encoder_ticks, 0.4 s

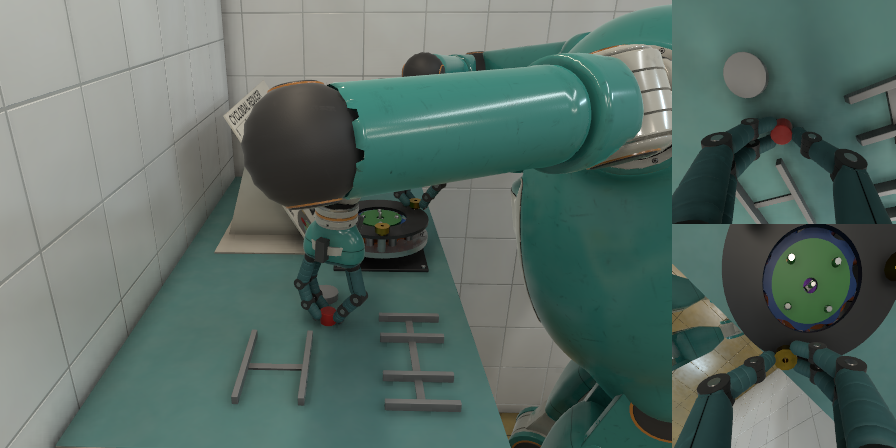R joints 81 49 -62 126 83 -97 104, 348 -90 93, 0 0 -100, 98 -22 0, 16, tips 0 -17 145, 12 15 145, -12 17 146. L joints 79 76 -81 130 -107 71 -107, 364 233 22, 7 0 -100, -100 3 -7, 14, tips 0 16 146, 12 -16 146, -12 -15 147. Torso joints 462. Base. Camera 41 829 452, 43 -81 -39, -89 -46 0
2965,2604,1348,3477,2992,947,3234,16,0,-17,145,12,15,145,-12,17,146,2947,2913,1124,3531,835,2861,836,14,0,16,146,12,-16,146,-12,-15,147,462,0,0,2048

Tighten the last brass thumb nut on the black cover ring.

2953,2593,1366,3476,2983,925,3849,1,0,-6,140,12,9,143,-12,7,143,2949,2915,1125,3533,836,2862,837,0,0,4,141,12,-7,143,-12,-5,143,462,0,0,2048
